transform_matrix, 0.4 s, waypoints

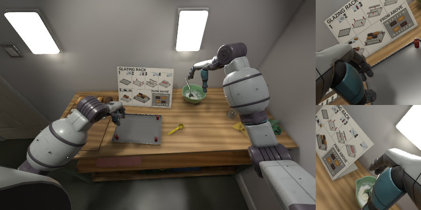R 741 -121 281, 0 0 -100, 82 57 0, 119, tips 21 -14 152, 30 130 154, 6 130 155. L 488 307 150, 0 0 -100, -99 -11 0, 34, tips 21 -31 153, 34 -85 155, 9 -85 155. Base. Camera 109 14 726, 67 11 -73, 17 -99 0
right matrix: -0.572 0.820 -0.001 0.741 0.820 0.572 0.003 -0.121 0.003 0.001 -1.000 0.281; gripper: 0.119; thumb: 0.021 -0.014 0.152; index: 0.030 0.130 0.154; middle: 0.006 0.130 0.155
left matrix: 0.112 -0.994 0.000 0.488 -0.994 -0.112 -0.003 0.307 0.003 0.001 -1.000 0.150; gripper: 0.034; thumb: 0.021 -0.031 0.153; index: 0.034 -0.085 0.155; middle: 0.009 -0.085 0.155
base: 0.000 0.000 0.000

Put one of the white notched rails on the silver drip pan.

right matrix: -0.572 0.820 -0.001 0.740 0.820 0.572 0.002 -0.121 0.003 0.000 -1.000 0.281; thumb: 0.021 -0.013 0.152
left matrix: 0.119 -0.993 0.000 0.542 -0.993 -0.119 -0.003 0.455 0.003 0.000 -1.000 0.155; gripper: 0.036; thumb: 0.021 -0.030 0.153; index: 0.034 -0.086 0.155; middle: 0.009 -0.086 0.155
